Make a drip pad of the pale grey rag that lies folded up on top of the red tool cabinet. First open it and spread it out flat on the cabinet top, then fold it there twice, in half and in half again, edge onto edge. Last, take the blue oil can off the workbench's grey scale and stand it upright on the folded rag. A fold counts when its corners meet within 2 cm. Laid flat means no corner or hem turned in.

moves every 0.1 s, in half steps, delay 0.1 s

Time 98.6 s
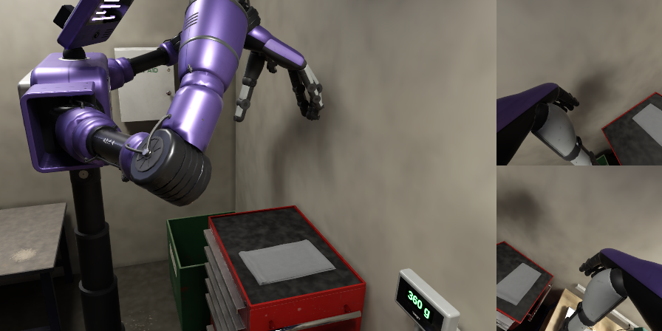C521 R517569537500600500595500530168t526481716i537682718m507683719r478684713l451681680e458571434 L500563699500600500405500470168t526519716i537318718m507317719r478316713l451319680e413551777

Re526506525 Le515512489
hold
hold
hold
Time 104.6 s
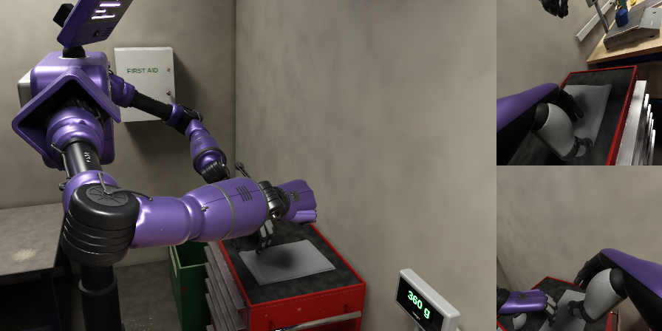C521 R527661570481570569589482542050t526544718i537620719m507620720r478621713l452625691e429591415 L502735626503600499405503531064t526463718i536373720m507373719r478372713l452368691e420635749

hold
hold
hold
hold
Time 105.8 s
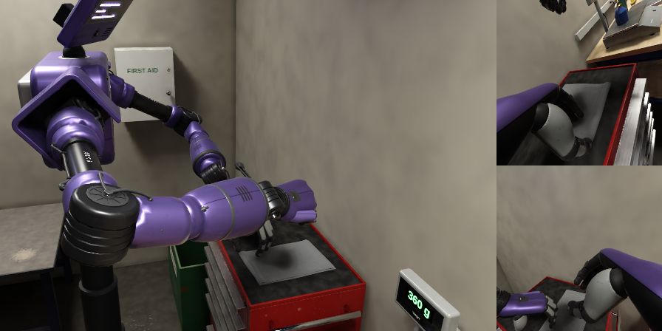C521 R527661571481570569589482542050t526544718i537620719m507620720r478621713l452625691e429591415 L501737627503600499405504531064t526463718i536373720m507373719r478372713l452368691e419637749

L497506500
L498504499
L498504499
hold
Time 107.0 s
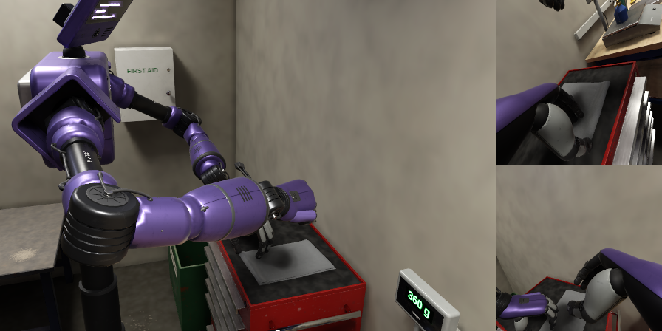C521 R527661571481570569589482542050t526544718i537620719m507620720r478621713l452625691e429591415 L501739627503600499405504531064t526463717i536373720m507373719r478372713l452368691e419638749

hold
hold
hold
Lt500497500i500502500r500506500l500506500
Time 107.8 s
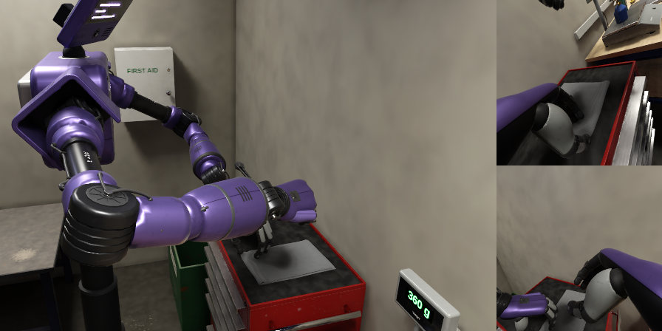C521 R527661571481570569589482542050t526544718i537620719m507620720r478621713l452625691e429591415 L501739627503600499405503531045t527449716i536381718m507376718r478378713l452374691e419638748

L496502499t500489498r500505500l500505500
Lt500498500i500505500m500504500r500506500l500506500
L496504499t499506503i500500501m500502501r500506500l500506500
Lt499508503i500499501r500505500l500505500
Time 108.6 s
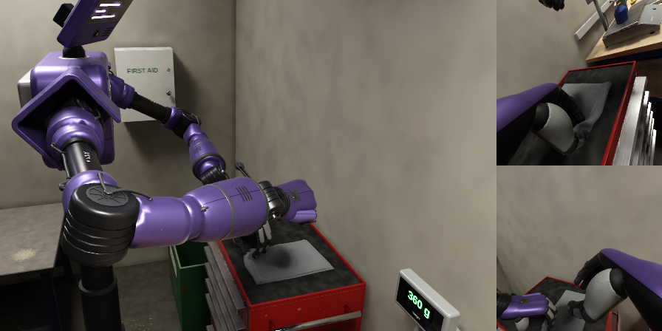C521 R527661571481570569589482542050t526544718i537620719m507620720r478621713l452625691e429591415 L502739626504600499405504531030t527442716i536388718m507384719r478389713l452385691e419639748

L494508500t500508502i500496501m500499500r500497500l500497500
Lt499511502i500495501m500498500r500493500l500493500
L494508500t499512502i500494501r500493500l500493500
L494506500t499513502i500495501
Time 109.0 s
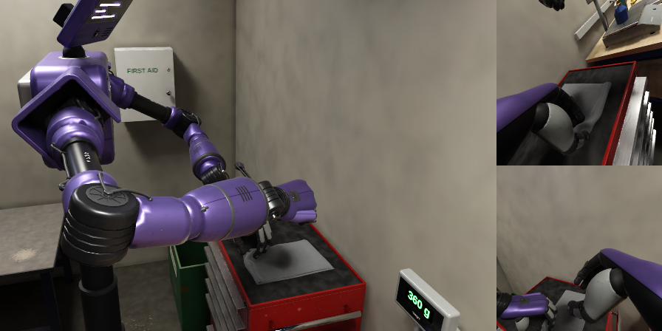C521 R527661571481570569589482542050t526544718i537620719m507620720r478621713l452625691e429591415 L502739626504600499405504531036t527446716i536385719m507382719r478383713l452379691e419639748

Lt500513502i501496501
Lt500512501i501497500
Lt500511502m500499501
Lt500501500i500502499r500506500l500506500
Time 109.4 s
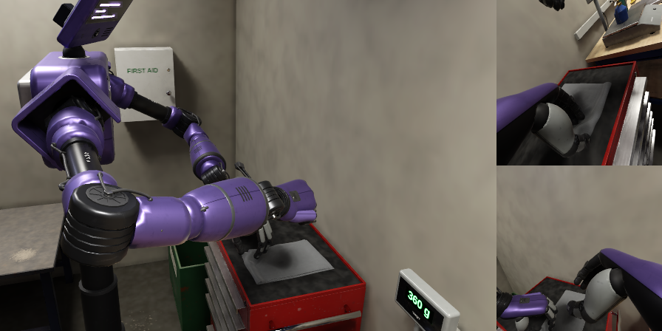C521 R527661571481570569589482542050t526544718i537620719m507620720r478621713l452625691e429591415 L502739626503600499405504531045t527453717i537381719m507382719r478381713l452378691e419638748

Lt500490499i499507499m500502499
L494506500t501480496i499512498m500505498
Lt502473494i499514497m500507498
Lt502476493i500513497m500507498r500501500l500501500
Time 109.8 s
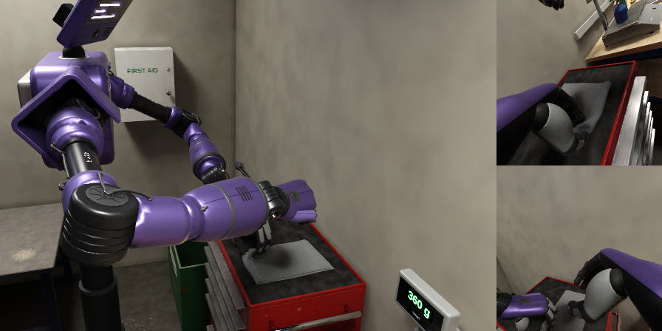C521 R527661571481570569589482542050t526544718i537620719m507620720r478621713l452625691e429591415 L501740626503600499405504531027t527440715i536390718m507385718r478387713l452383691e419638748

Lt501486496m500506499r500503500l500503500
L494504500t500497500m500504500r500504500l500505500
Lt499506503i500500501m500501501r500504500
L496504499t499509504i500498502r500504500l500504500
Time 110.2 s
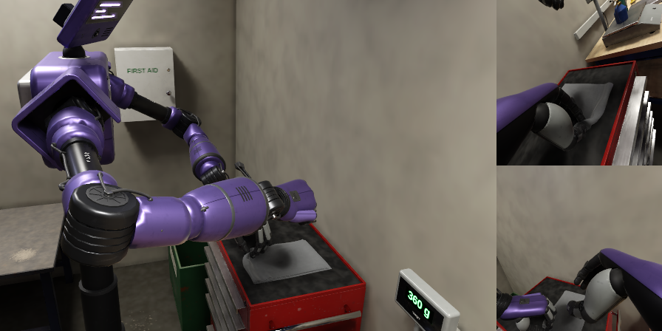C521 R527661571481570569589482542050t526544718i537620719m507620720r478621713l452625691e429591415 L502740626504600499405504531005t528426712i537398716m507391717r478391713l452388691e418639748

L496506499t499510504r500504500l500503500
Lt499509503i500497501m500500501l500503500
L494508500t499509503i500497502r500503500l500502500
Lt499509502i500497501m500500501r500501500
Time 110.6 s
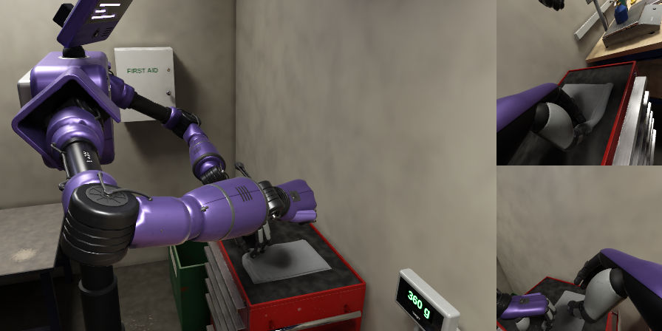C521 R527661570481570569589482542050t526544718i537620719m507620720r478621713l452625691e429591415 L502740626504600499405504531012t527432714i536397718m507391718r478395713l452392691e418639748

Lt499510503i500496501r500498500l500498500
L494508500m500498501r500499500l500499500
Lt500503502i500500501m500499501r500501500l500501500
Lt501496500i500504500m500501500
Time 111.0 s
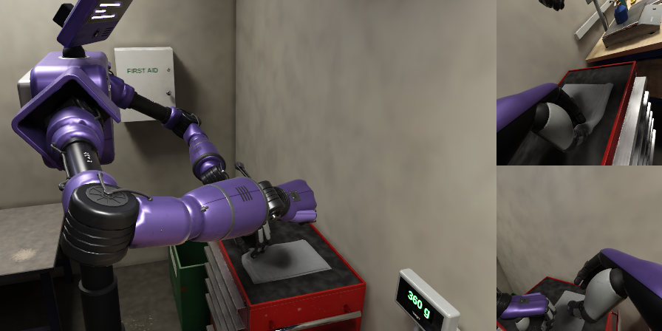C521 R527661571481570569589482542050t526544718i537620719m507620720r478621713l452625691e429591415 L502739626504600499405504531017t526436716i536395718m507391718r478395713l452391691e419639748

L496508502t501492498i500506499
Lt502484495i500510497m500505498r500501500l500502500
Lt501485495i500509497r500502500
Lt502483494i499510497m500506499
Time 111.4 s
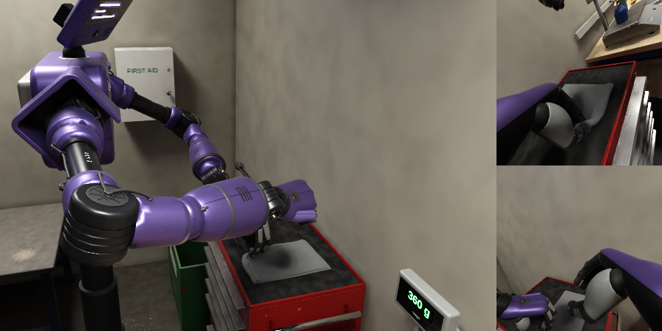C521 R527661571481570569589482542050t526544718i537620719m507620720r478621713l452625691e429591415 L502740626504600499405504531003t528427713i537401717m507394717r478397713l452394691e418639749

Lt502483494i499510497m500505499l500501500
Lt502483493i499511496
Lt502482493i500513496m500504499r500501500l500502500
Lm500504499r500502500
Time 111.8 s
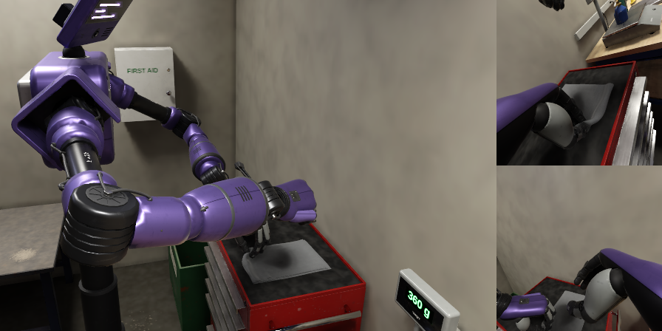C521 R527661571481570569589482542050t526544718i537620719m507620720r478621713l452625691e429591415 L502740626504600498405505531001t528426713i536401718m507397717r478398713l452395691e418639749

L496508499
L496508499t502481493m500505499l500501500
hold
Li499513496r500501500l500501500
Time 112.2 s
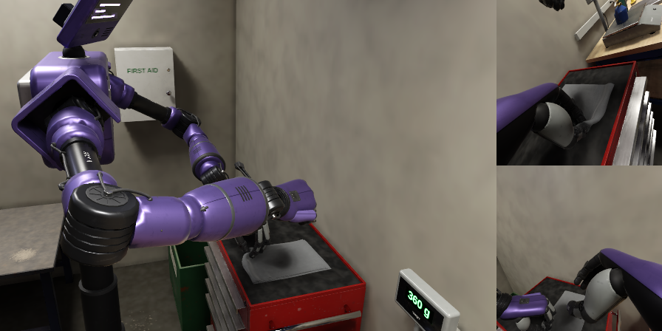C521 R527661571481570569589482542050t526544718i537620719m507620720r478621713l452625691e429591415 L502740626504600498405505531001t528426714i537401718m507398718r479400713l452396691e418639749

Lt502480492i499514495l500501500
Lm501505498r500501500
R496502505503500503500 L494496500r500501500l500501500
R493506515509498505500 L494474500
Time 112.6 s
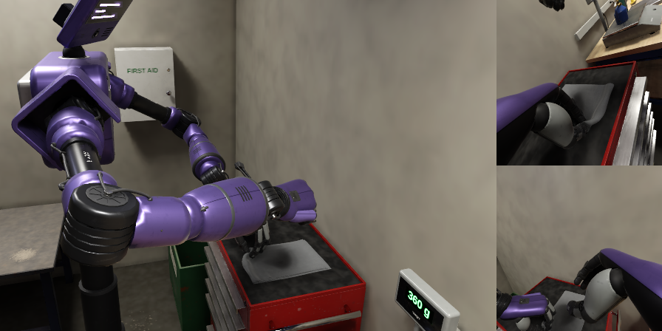C521 R527661571480569569589483542050t526544718i537620719m507620720r478621713l452625691e429592416 L501739626504600499405504531000t528426714i537401718m507399717r479401713l452397691e418639749

R491508524513496506500 L496448505
R491508526513494506500 L497430513501500498500e512460520
R488508527513496506500 L495418525498500496500e506452534
R489510525512496507500 L493410539498500493500e496452549
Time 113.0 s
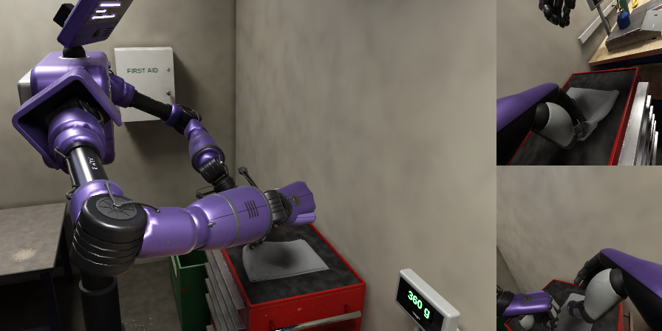C521 R525662577474561575588483544050t526544718i537620719m507620720r478621713l452625691e432600418 L501726629507600498405508531000t528426714i537401718m508399717r479401713l452398691e418633755

R488510527512498507500 L492406550498500493500i499515495e489450556
R490508528513498506500 L490406552500500494500e485452558
R489508525513496506500 L493406552500500494500t501479492e485448555
R489510525512496507500 L493406552500500494500e483444554
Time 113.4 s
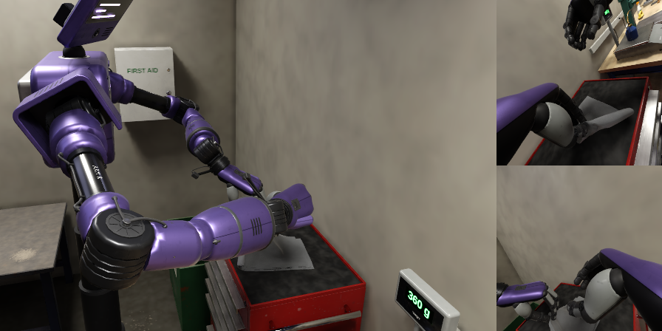C521 R523664584468552579587483546050t526544718i537620719m507620720r478621713l452625691e434610422 L500705641515599495406516530000t528426714i537401719m508399717r479401713l452398691e413624769

R491510526512498507500 L492406550498502496500r500501500l500501500e482442553
R490510528513498506500 L492404550498502496500m500505499e479444550
R488510527513498506500 L492404553500500494500e477442549
R488508527512496507500e517578545 L493402552500498494500i499516494m500505498e474444546
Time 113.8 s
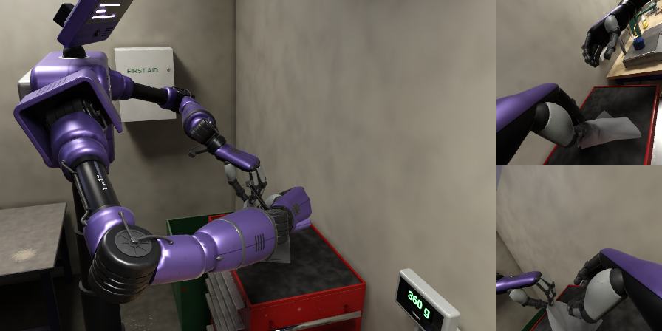C521 R521665591464543583587483547050t526544718i537620719m507620720r478621713l452625691e435622427 L500684652522597492407523530000t528426714i537401719m508399718r479402713l452399691e407614782

R491510526510496506500e516580550 L493404549500500494500t501478492m500505498r500501500l500501500e473446545
R490510528512498505500e514578551 L493404549500500494500e470446542
R489508532512498505500e512580554 L493404552499500492500e467446543
R488508537512498507500e514578558 L490402552499500492500i498517494e462446542
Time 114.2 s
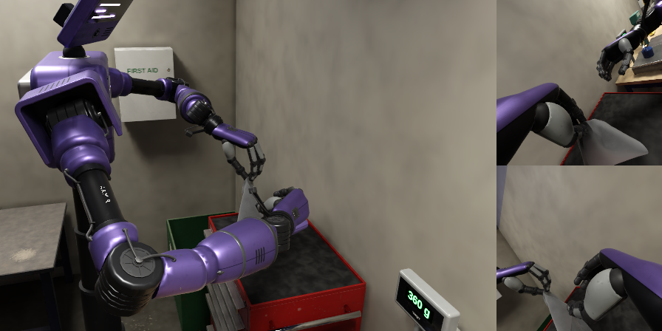C521 R520667598459534585586482548050t526544718i537620719m507620720r478621713l452625691e434636433 L499664663529595491409530529000t528425715i537400719m507399718r479403713l452400691e398603793

R485506542510498506500e519568561 L490400546498500493500i498518494m500506497e462448539
R486506548510498506500e524558562 L493396539496502492500l500501500e465448533
R483506554509498505500e527554562 L493396533498504490500t502478491r500501500e464450530
R484506560509498505500e528552563 L494394529498506490500e466452529
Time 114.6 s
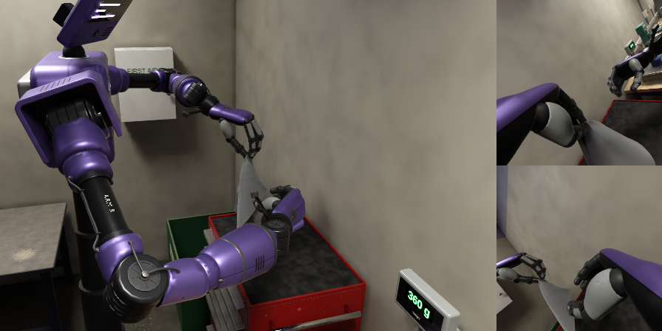C521 R517668609454524586585482550050t526544718i537620719m507620720r478621713l452625691e435648443 L498642672536593488412538529000t528426715i537400719m507400718r479403713l452400691e388592802

R483506561508500506500e527550564 L494392526496506492500e467452524
R483504561508500506500e523548566 L494390526495506491500e465454523
R484504560507500504500e523546566 L494390526496506489500e464458522
R484506560507500504500e521544568 L494390526495504488500e463462519
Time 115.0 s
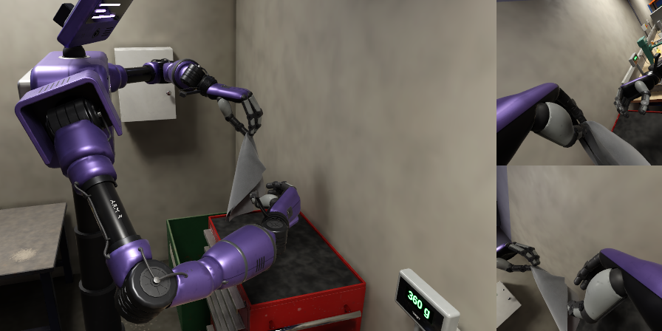C521 R514669623451516586584483551050t526544718i537620719m507620720r478621713l452625691e438657453 L498619678542589484417545532000t528425715i537400719m507400718r479404713l452401691e379582808

R481508560509500505500e520542569 L492392525493504489500
R483506561509500505500e518542572 L492392525495506488500
R483506561506500505500 L494394526496506489500
R481504563506500505500 L494394526495506491500
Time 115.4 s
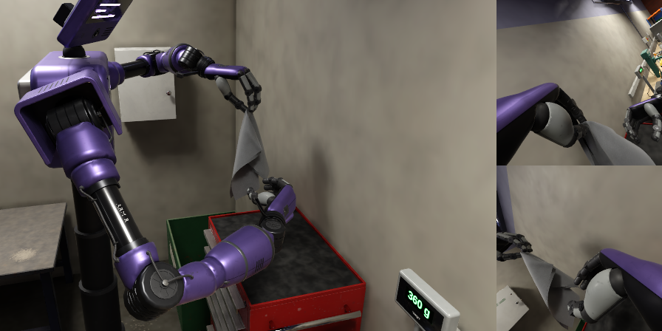C521 R510670636448508585583482552050t526544718i537620719m507620720r478621713l452625691e439666465 L498596683548585479422553534000t528425715i537400719m507400718r479404713l452401691e369573812

R483506561508500506500e500552584 L494394526493506489500
R481506560508500506500e496554588 L492394528495504488500
R481506560507500504500 L491394526495504488500
R483504561507500504500 L494392526493504486500e482478503
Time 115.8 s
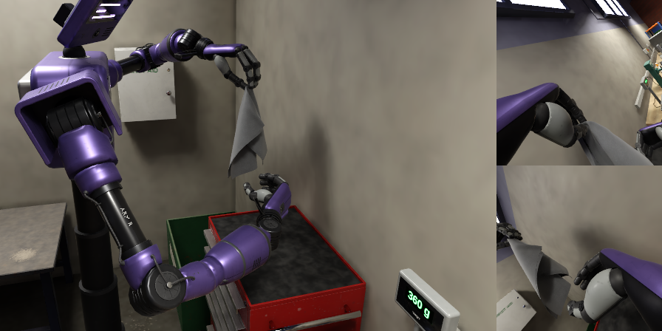C521 R507671650446500584583482553050t526544718i537620719m507620720r478621713l452625691e437677480 L497573689553580474428560536000t528425715i537400719m507400718r479404713l452401691e361566815

R486506548505500504500 L495418519495504491500e492484501
R492502522 L497460510
hold
hold
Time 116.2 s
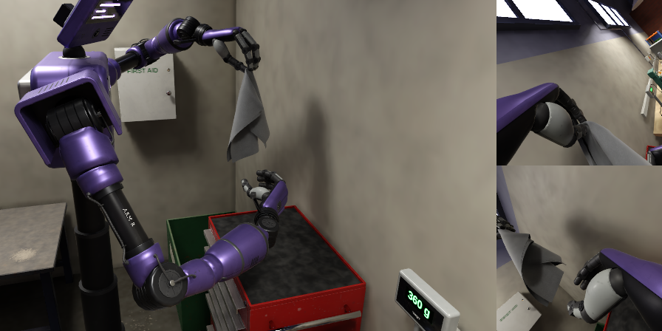C521 R506672657445496584583482553050t526544718i537620719m507620720r478621713l452625691e437680487 L497562692556578471431563536000t528425715i537400719m507400718r479404713l452401691e357563816

hold
L494498498
hold
R496498502 L494496498
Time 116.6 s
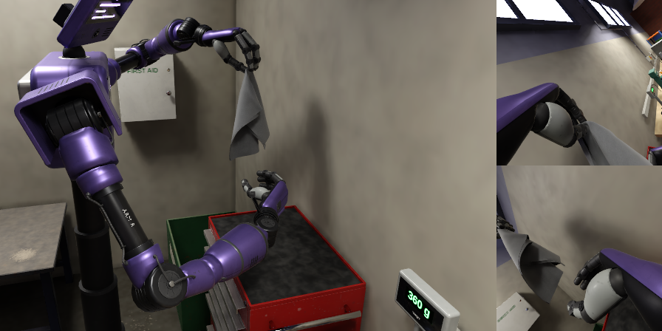C521 R506672657446497584583483553050t526544718i537620719m507620720r478621713l452625691e437679486 L497563692556577471431563535000t528425715i537400719m507400718r479404713l452401691e357563816

L494496495
R497498500
hold
hold
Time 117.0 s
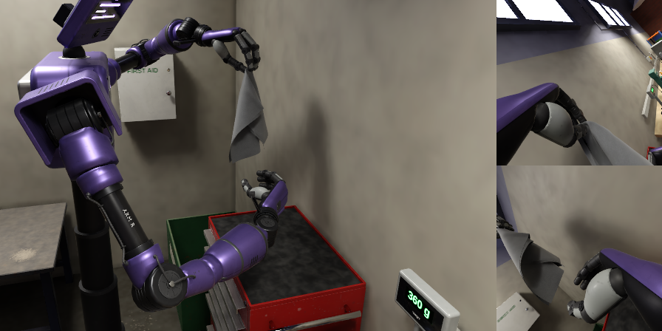C521 R505672657446497584583483553050t526544718i537620719m507620720r478621713l452625691e437679486 L497562692556577471431563535000t528425715i537400719m507400718r479404713l452401691e357563816

hold
hold
hold
hold
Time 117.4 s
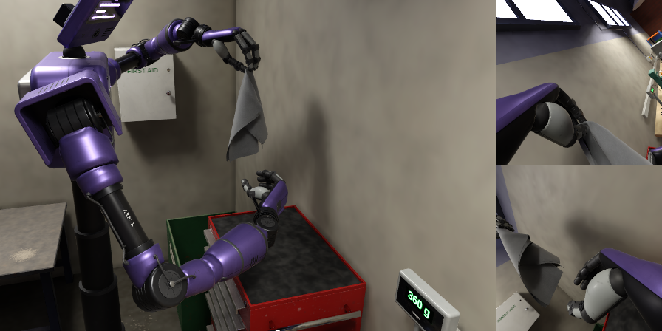C521 R506672657446497584583483553050t526544718i537620719m507620720r478621713l452625691e437679486 L497562692556577471431563536000t528425715i537400719m507400718r479404713l452401691e357563816

hold
L497498497
hold
hold
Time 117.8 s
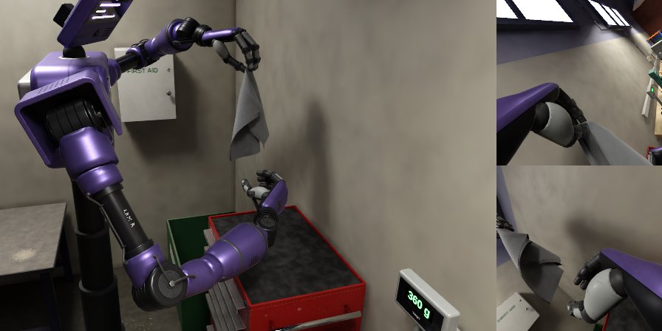C521 R506672657446497584583483553050t526544718i537620719m507620720r478621713l452625691e437679486 L497563692556577471431563536000t528425715i537400719m507400718r479404713l452401691e357563816

hold
hold
hold
hold
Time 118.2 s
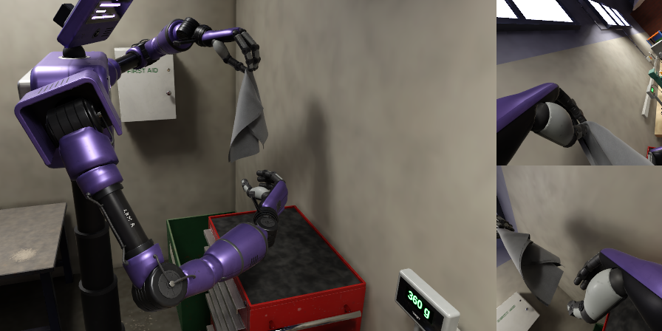C521 R506672657446497584583483553050t526544718i537620719m507620720r478621713l452625691e437679486 L497563692556577471431563536000t528425715i537400719m507400718r479404713l452401691e357563816

hold
hold
hold
hold
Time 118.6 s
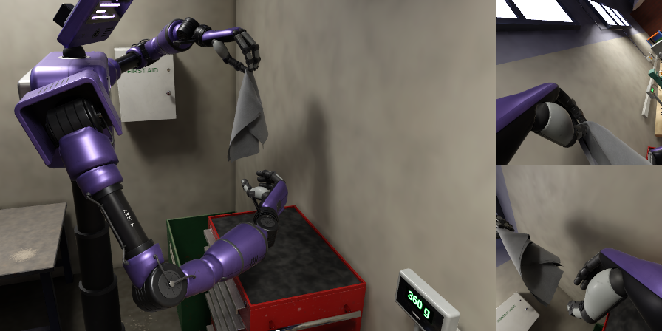C521 R506672657446497584583483553050t526544718i537620719m507620720r478621713l452625691e437679486 L497563692556577471431563536000t528425715i537400719m507400718r479404713l452401691e357563816

hold
hold
hold
hold
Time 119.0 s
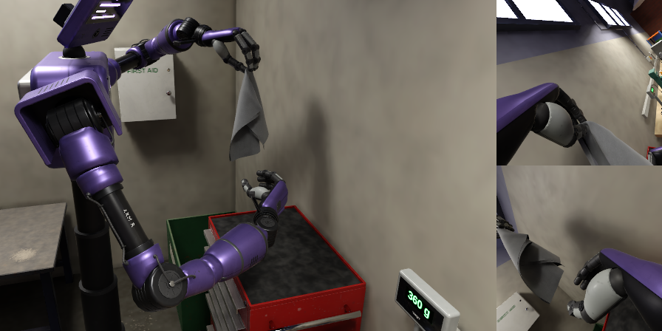C521 R506672657446497584583483553050t526544718i537620719m507620720r478621713l452625691e437679486 L497563692556577471431563536000t528425715i537400719m507400718r479404713l452401691e357563816

hold
hold
hold
hold
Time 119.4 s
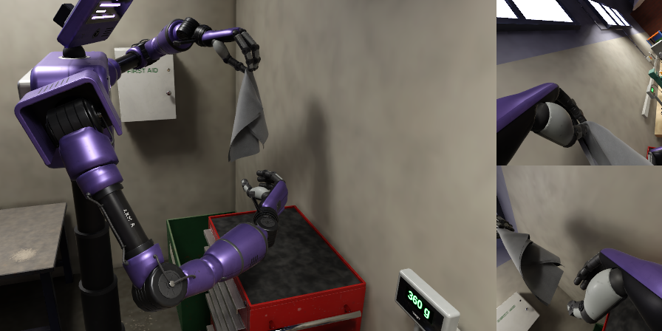C521 R506672657446497584583483553050t526544718i537620719m507620720r478621713l452625691e437679486 L497563692556577471431563536000t528425715i537400719m507400718r479404713l452401691e357563816

hold
hold
hold
hold
hold
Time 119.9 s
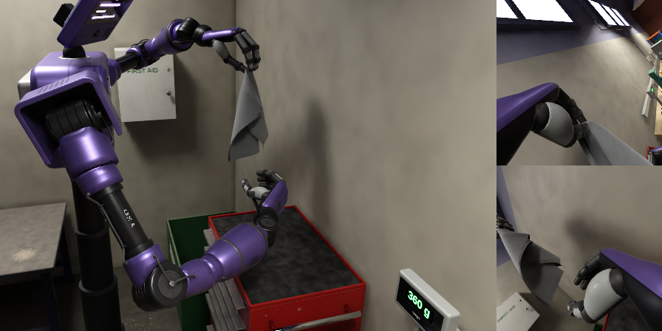C521 R506672657446497584583483553050t526544718i537620719m507620720r478621713l452625691e437679486 L497563692556577471431563536000t528425715i537400719m507400718r479404713l452401691e357563816

hold
hold
hold
hold
hold
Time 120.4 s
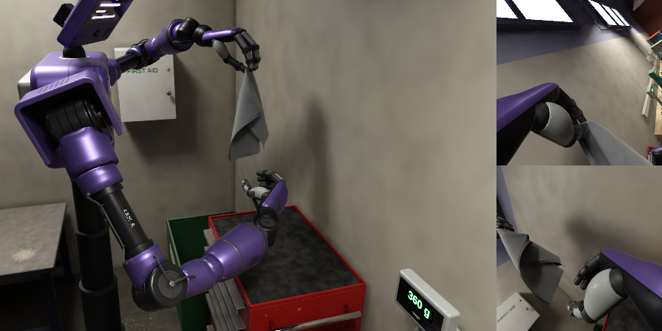C521 R506672657446497584583483553050t526544718i537620719m507620720r478621713l452625691e437679486 L497563692556577471431563536000t528425715i537400719m507400718r479404713l452401691e357563816

hold
hold
hold
hold
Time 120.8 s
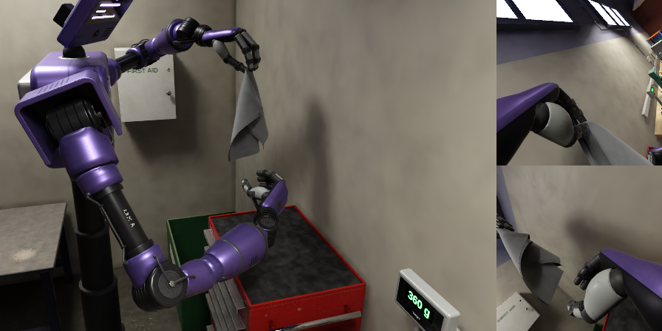C521 R506672657446497584583483553050t526544718i537620719m507620720r478621713l452625691e437679486 L497563692556577471431563536000t528425715i537400719m507400718r479404713l452401691e357563816

hold
hold
hold
hold
hold
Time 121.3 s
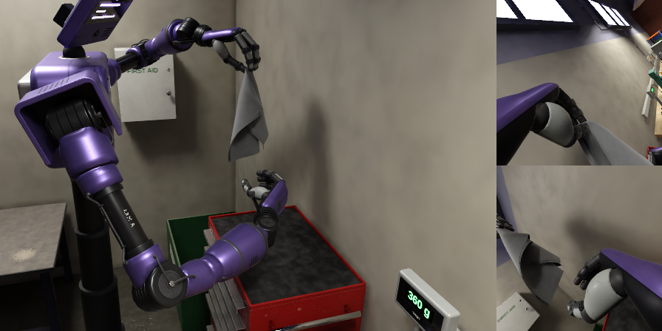C521 R506672657446497584583483553050t526544718i537620719m507620720r478621713l452625691e437679486 L497563692556577471431563536000t528425715i537400719m507400718r479404713l452401691e357563816

hold
hold
hold
hold
R494498508502496501500t500503500i500496500m500496500r500497500l500497500 L496498492500512500500
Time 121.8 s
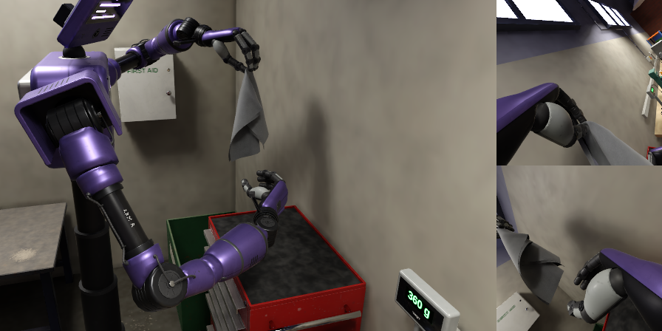C521 R506672657446497584583483553050t526544718i537620719m507620720r478621713l452625691e437679486 L497563692556577471431563536000t528425715i537400719m507400718r479404713l452401691e357563816

R490500518502490504500t500505500i500495500m500494500r500495500l500490500 L496498486500526500500
R489502525500488506500i500495500m500494499r500495500l500495500 L499498489498530499500
R491504526499490504500t500504500i500495500m500494499r500495500l500495500 L501496490498528499500
R488502524500490503500t500504500i500495500m500495500r500495500l500497500 L499496486497528500500
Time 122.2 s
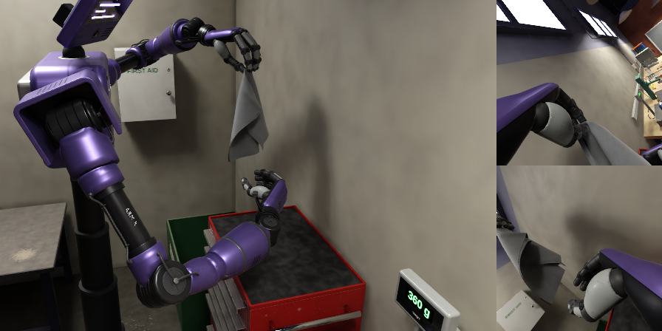C521 R504672661440494580580485559040t526549718i537615719m507614719r478616713l452618691e440679492 L497563689550578462439563548000t528425715i537400719m507400718r479404713l452401691e358564816

R488500521500490503500t500504500 L497496482497528500500
R489502519499490502500t500501500i500499500m500501500 L499496483497526500500
R491502524499492502500t500505499i500497499m500499499e535488548 L502498486496528502500
R491504524499492502500t500502500i500499500m500499500 L503498484496528502500
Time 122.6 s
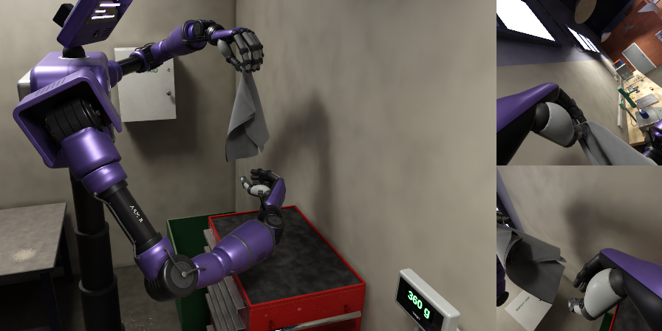C521 R502673665434492575575486564032t527552718i537610719m507611719r478611713l452615691e443679498 L496563685542578454449563559000t528425715i537400719m507400718r479404713l452401691e363569814

R489502522500490503500t500503500i500498500m500498500 L501498483497528500500e577546471
R488500521500490503500t500506499i500497500m500498500 L498498480499528502500
R488500521497490503500t500499500i500501500m500501500 L498496480499528502500
R489502522497490503500m500501500 L500500482499528502500
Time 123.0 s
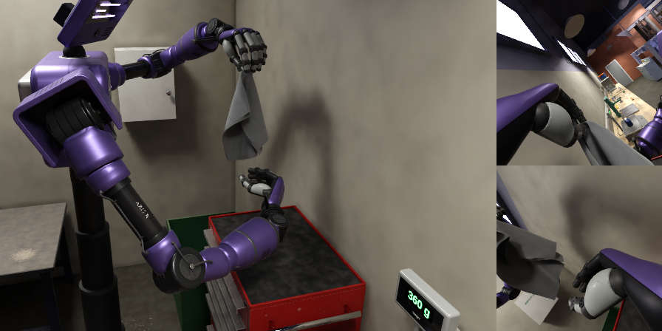C521 R500673670429489569570487570026t527556717i537608719m507609719r478611713l452615691e447678505 L496562682531577445464563568000t528425715i537400719m507400718r479404713l452401691e375577810

R491502524500492503500 L503500481499528502500
R488504524500492503500 L503500481499528504500
R488502524499490502500 L500498479499528504500e585516446
R488502524499490502500 L498496477499528502500e584506443
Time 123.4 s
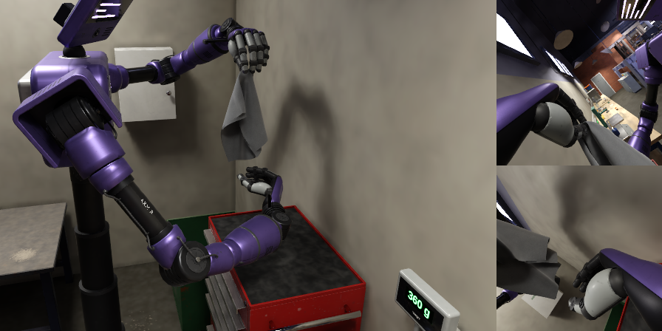C521 R497674676423486563564489576030t527554717i537610719m507610719r478611713l452615691e451677514 L496562677516577438481564575000t528425715i537400719m507400718r479404713l452401691e392584800

R489502522500490503500 L500498479502528501500
R489502522500490503500 L501498480502528501500
R488502524499492502500 L501498480502528501500
R488500524499492502500e516486574 L500500479502528501500
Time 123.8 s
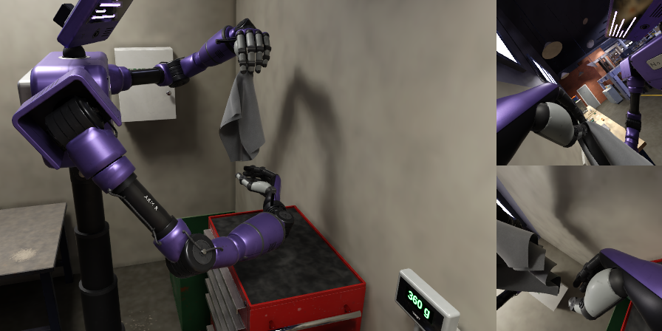C521 R495675680419484557559490581030t527554717i537610719m507610719r478611713l452615691e454676521 L495562674504576436497564576000t528425715i537400719m507400718r479404713l452401691e402584793

R488500521499490502500e511488577 L498498477503526503500e581498422
R490500512e512488560 L497498485504516501500e561500439
Re512488539
hold
